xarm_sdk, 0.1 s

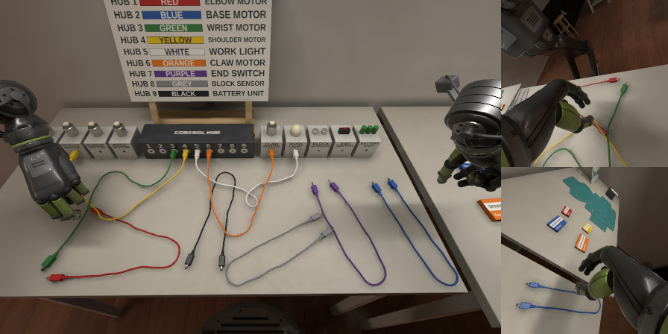R 384 -428 145, 3 0 -100, -1 -100 0, 23, tips 15 28 125, 24 66 126, 6 65 126, -10 41 66, -21 39 60. L 342 388 100, -2 2 -100, 84 54 0, 22, tips 15 -28 125, 24 -65 125, 6 -65 126, -10 -40 66, -21 -39 59. Base. Head 0 52. Camera 97 0 551, 62 0 -79, 0 -100 0
right.set_servo_cartesian([384.0, -427.7, 145.1, -179.8, -1.8, -0.4])
right.set_gripper_position(199)
right.move_thumb(14.7, 27.9, 124.5)
right.move_index(23.5, 65.5, 125.6)
right.move_middle(5.9, 65.4, 125.8)
right.move_ring(-9.7, 40.6, 66.2)
right.move_little(-21.0, 38.9, 59.9)
left.set_servo_cartesian([342.4, 387.6, 99.5, -179.9, -1.4, 122.8])
left.set_gripper_position(194)
left.move_thumb(14.9, -28.4, 124.6)
left.move_index(23.7, -65.2, 125.3)
left.move_middle(6.4, -65.4, 125.5)
left.move_ring(-9.6, -40.3, 65.7)
left.move_little(-21.4, -39.2, 59.2)
base.move(0.0, 0.0, 0.0)
head.move(0.0, 51.9)

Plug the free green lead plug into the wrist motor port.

right.set_servo_cartesian([383.9, -427.7, 145.0, -179.8, -1.8, -0.4])
right.set_gripper_position(198)
right.move_thumb(14.7, 27.6, 124.8)
right.move_index(23.4, 66.0, 125.7)
right.move_middle(5.9, 65.3, 124.9)
right.move_ring(-9.8, 40.8, 65.7)
right.move_little(-20.8, 38.9, 60.0)
left.set_servo_cartesian([308.8, 414.5, 95.0, -179.9, -1.6, 140.8])
left.move_thumb(14.8, -28.1, 124.4)
left.move_index(23.5, -65.4, 125.2)
left.move_middle(6.3, -65.8, 125.4)
left.move_little(-20.9, -39.5, 58.4)
base.move(0.0, -0.1, 0.0)
